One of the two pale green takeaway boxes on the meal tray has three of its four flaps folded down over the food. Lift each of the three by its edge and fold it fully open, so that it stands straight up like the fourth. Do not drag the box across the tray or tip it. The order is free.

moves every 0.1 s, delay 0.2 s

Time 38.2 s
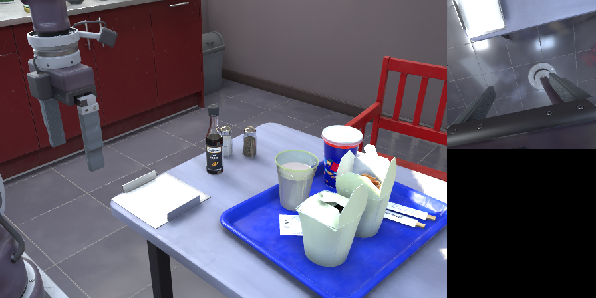C527 R441580409500600500574500432110e436472362

hold
R508500501500497499500
R519500503500493498500
R537500506500486495500
R556500508500478493500
R568501510500474492500
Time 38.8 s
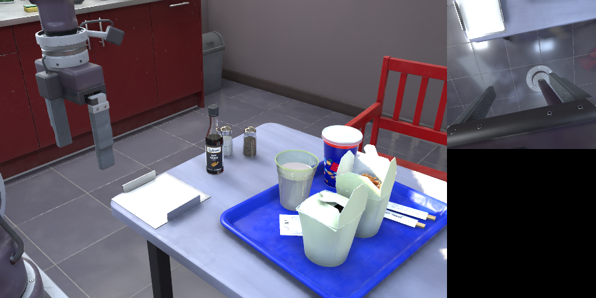C527 R446580410502600500578499438110e437473363

R572501511500472491500
R572501511501472490500
R572502511501472490500
R572502511501472490500
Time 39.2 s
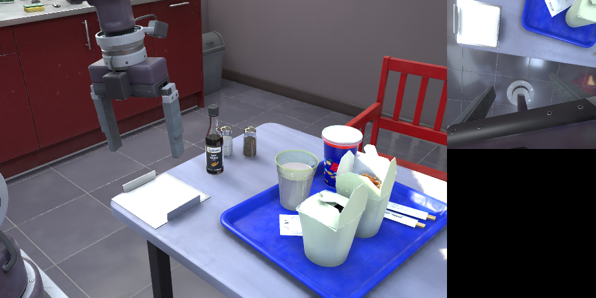C527 R472581414511599502595490469110e445474367

R572503511500472490500
R572503512501472489500
R571504512501473489500
R572506512501472490500
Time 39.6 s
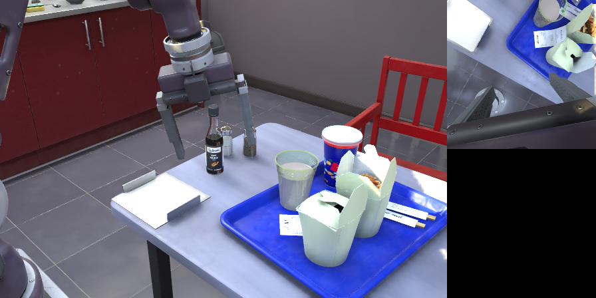C527 R501582418521597509597479508110e457478370

R571507513501472490500
R566509513501474491500
R559512512501477491500
R546514510501481493500
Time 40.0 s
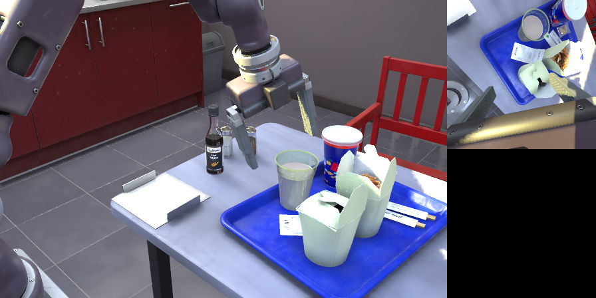C527 R530585423527594519584467544110e474485371

R531514509502486494500
R517510507501492496500
R507505504
R501501501501499499500
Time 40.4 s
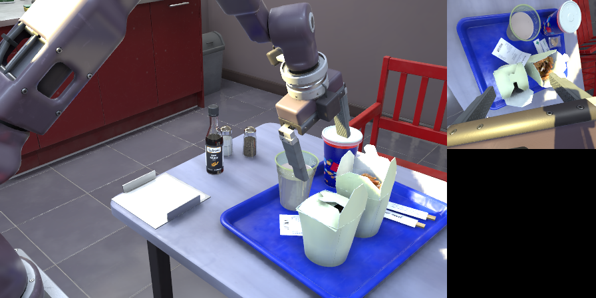C527 R546590426529592527568461562110e489495370

hold
hold
R505511504
R510522507
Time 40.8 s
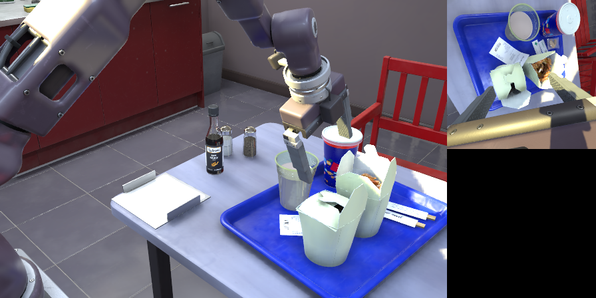C527 R547591426530591528566459563110e490496370

R514532510
R515535511500499500500
R512530510
R508521507
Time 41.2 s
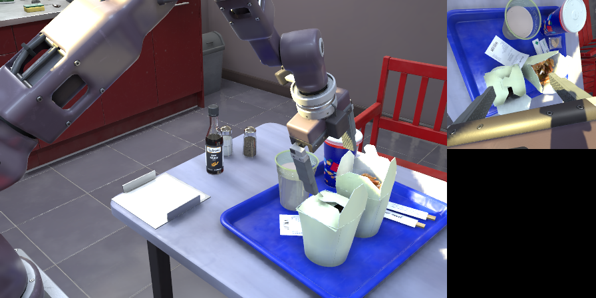C527 R551600430529591528566460563110e494502373

R504511504
hold
hold
hold
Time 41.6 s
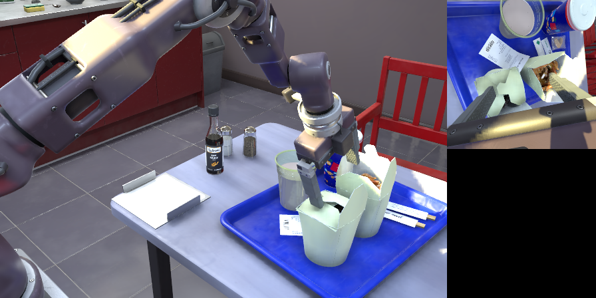C527 R554608432529591528566460563110e498511377

R503500503
R506499505
R507495506
R507489507
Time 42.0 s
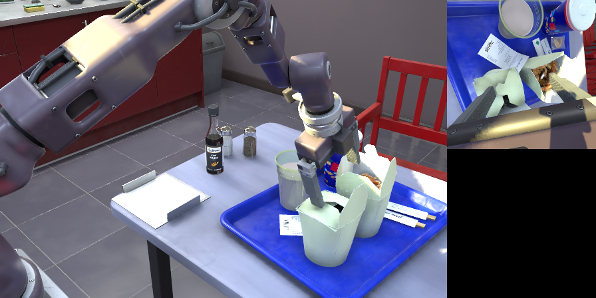C527 R555608433529591528566460563110e498511377

R510485510499500500500
R513483513498500501500
R516485517497500503500
R517488518497500503500
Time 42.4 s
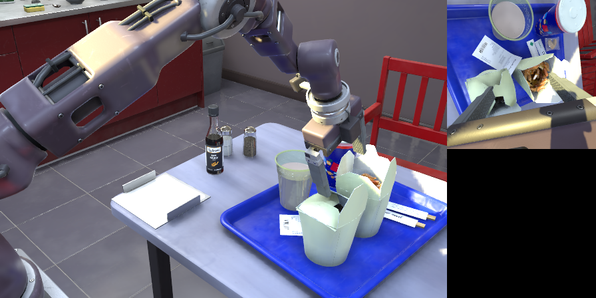C527 R558603436529592527566461564110e500514377

R515492514500500500500
R512493511503500497500
R507495508503500496500
R503497504
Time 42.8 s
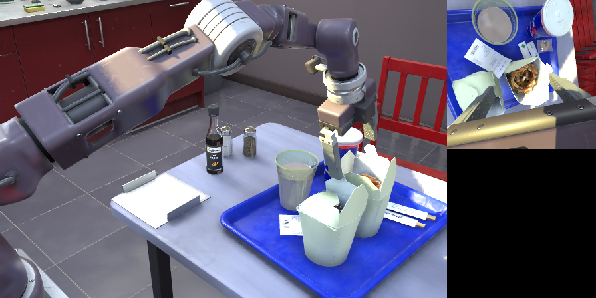C527 R565599442526593525567464565110e502526382

hold
hold
hold
R496499493498500502500
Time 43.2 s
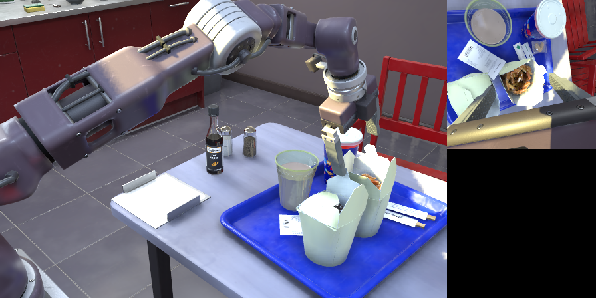C527 R566598443529592527566461564110e502525382

R490497484495500505500
R483496472492501509500
R478496463490501511500
R476499458488501513500
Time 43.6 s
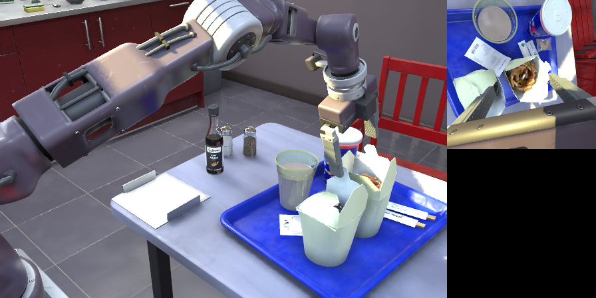C527 R563597439525594523568466565110e502524381

R475504458487500514500
R477511461487500514500
R478516465487501514500
R480523470487501514500
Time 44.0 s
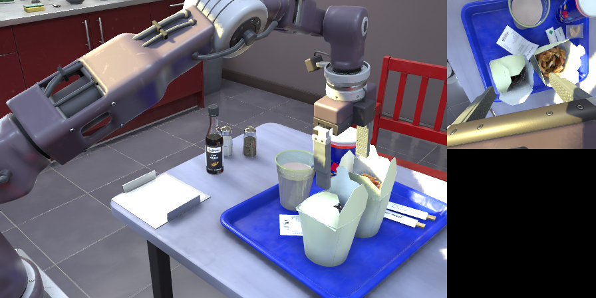C527 R554597423509599508572489568110e503519376

R483528476488501513500
R487529483490500510500
R491527490493500507500
R494521495
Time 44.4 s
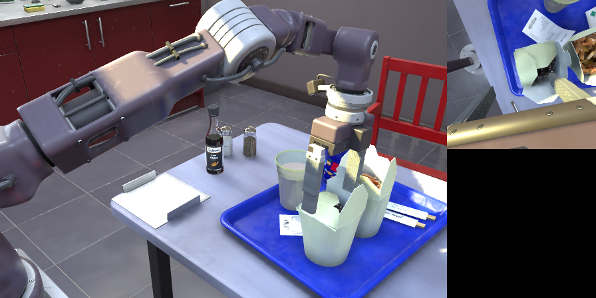C527 R547607412491599491573513567110e506526377

R497515497
R499508498
hold
hold
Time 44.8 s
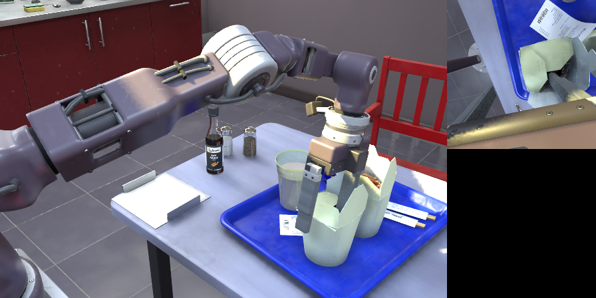C527 R545614410486598487572519567110e507534380

hold
R499499499
R497498498
R496494497
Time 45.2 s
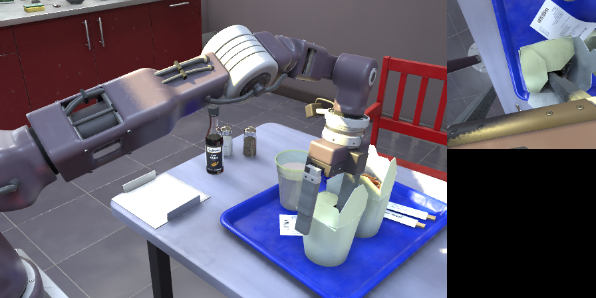C527 R544615410486598487572519567110e507534379

R496490496
R494485494
R491483491
R487483488
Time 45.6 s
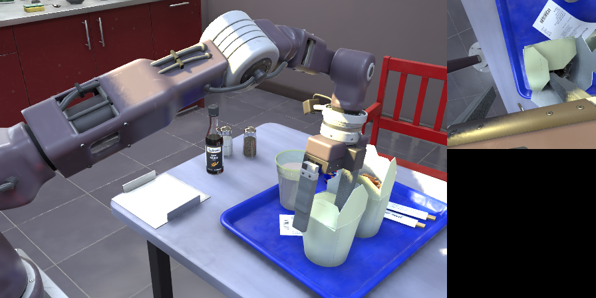C527 R543612409487598487572518567110e507529377

R485486485
R486490485
R488494489
R492498494
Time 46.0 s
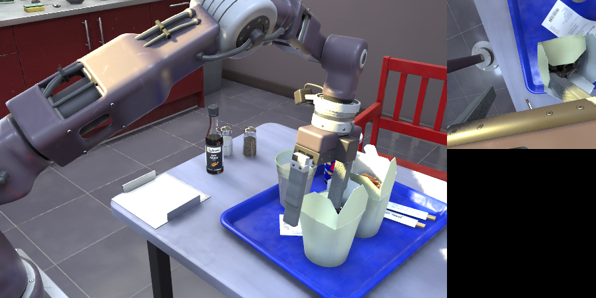C527 R538606403487598487572518567110e505518372

hold
hold
R500500500
hold
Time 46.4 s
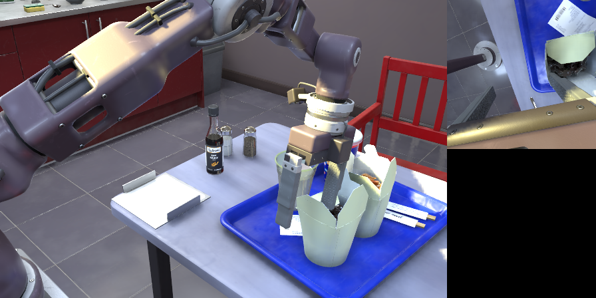C527 R535605401487598487572518567110e504513369

R500500502500503501500
R500499506500508501500
R499499512500516501500
R499499518500525501500
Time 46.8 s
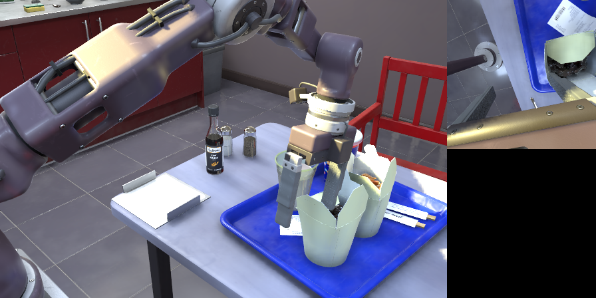C527 R535605402485598488574519565110e504513370

R500500522500530501500
R502501524501532501500
R504502525501532501500
R505503525501532502500
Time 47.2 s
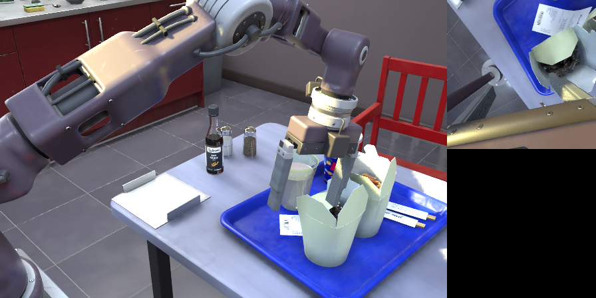C527 R535604409481598493591520535110e504517373

R506505524501532501500
R507507523501531501500
R508508522501531501500
R509510521501532501500
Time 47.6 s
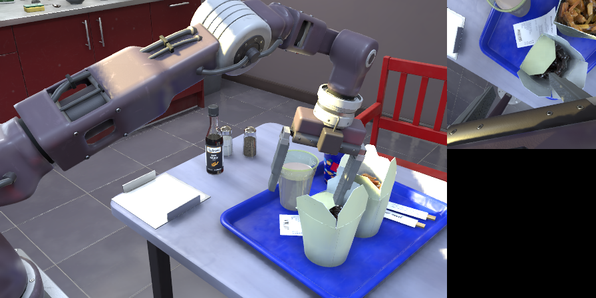C527 R537606419478597504597522491110e504524378

R509511520501532501500
R509511519501532501500
R509511516501529501500
R508510512501523501500
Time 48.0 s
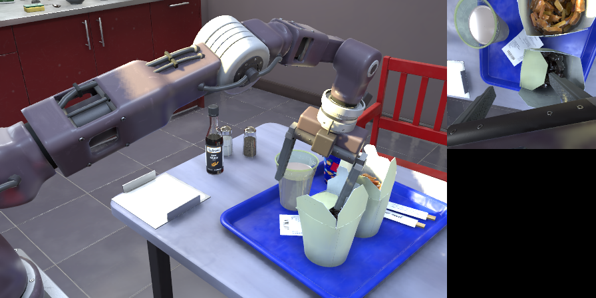C527 R541610427480597514583524450110e504531382

R505508508501516501500
R502506504
hold
R500502500500500499500
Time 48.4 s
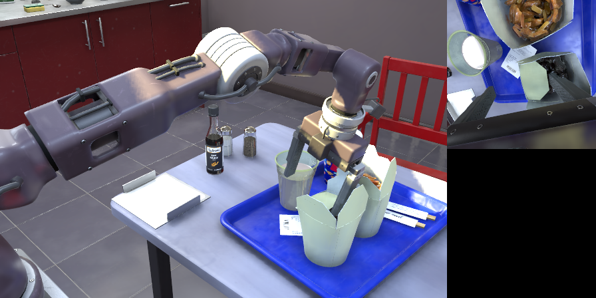C527 R543614432484597520564526428110e504535383

hold
R500500500
hold
R500499500501500501500
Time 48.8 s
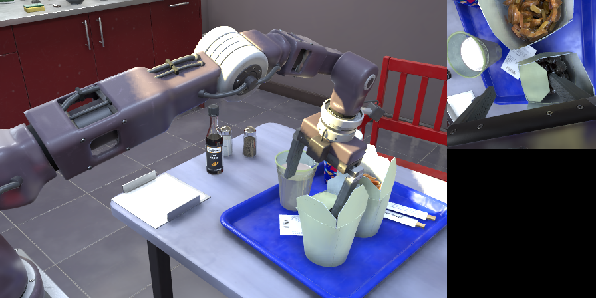C527 R543614432484597520564526427110e504535383

R499497502504500503500
R498494503507500505500
R497489503508499506500
R497485503507499505500
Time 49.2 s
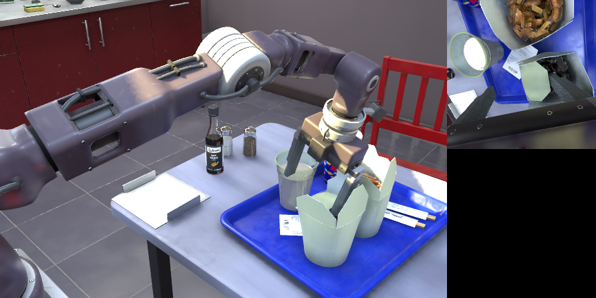C527 R543614432482595524563530428110e505535383

R494481505504500503500
R491479509
R488482514497500497500
R486487517493500494500
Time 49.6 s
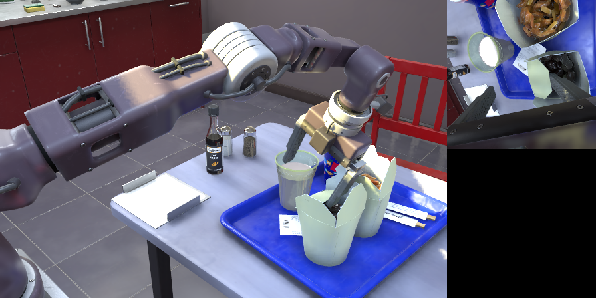C527 R541607434477592531562539431110e507533379

R485492517491500493500
R487496515492500494500
R492499509
R496500504499500499500
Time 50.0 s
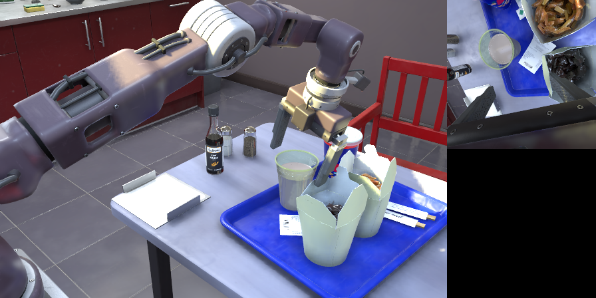C527 R536602441484596522564527428110e500527385

R500500500
hold
hold
R500500500
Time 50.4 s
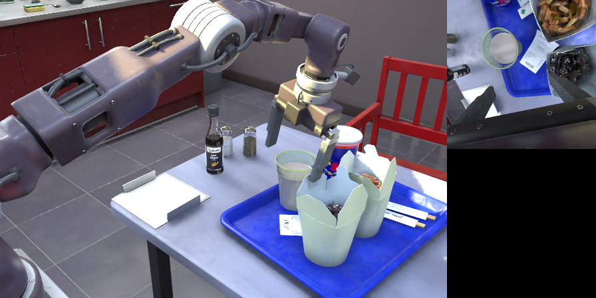C527 R534602442486597520564524428110e497527388

R500497499499500499500
R500481492494500496500
R498464484489500492500
R492457475486500490500
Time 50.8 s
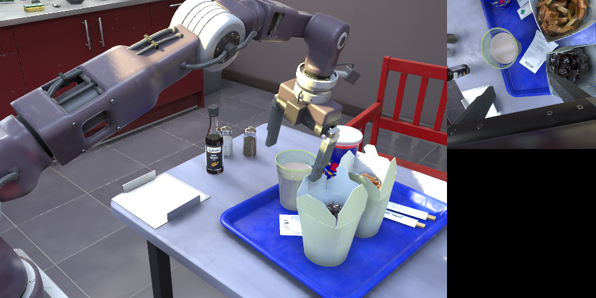C527 R534601442487597519565523427110e497527388

R489462470487500490500e477454492
R491477479491500494500
R495491491
hold
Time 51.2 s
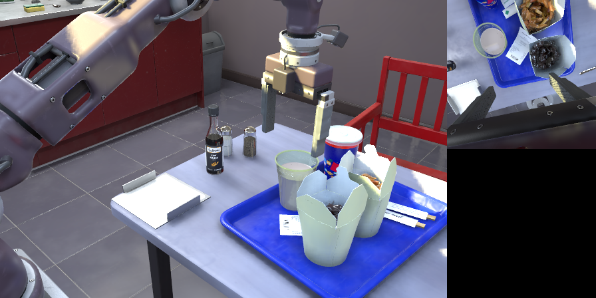C527 R531585432499600502566502425110e489511387

hold
R500500500
hold
hold
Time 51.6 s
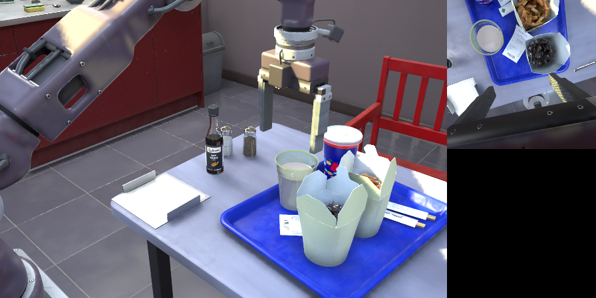C527 R531585431500600500566500425110e487508387

hold
hold
hold
hold
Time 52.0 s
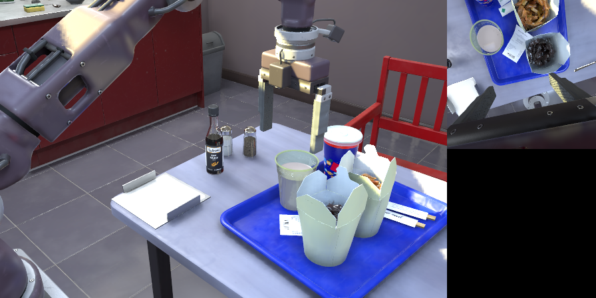C527 R531585431500600500566500425110e487509387

hold
hold
hold
hold
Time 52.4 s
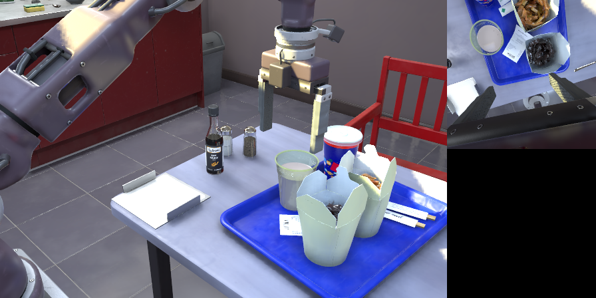C527 R531585431500600500566500425110e487509387

hold
hold
hold
hold
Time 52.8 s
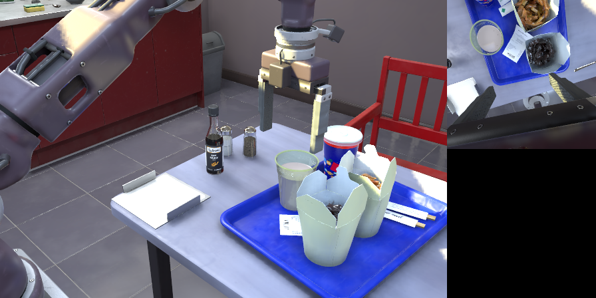C527 R531585431500600500566500425110e487509387

done
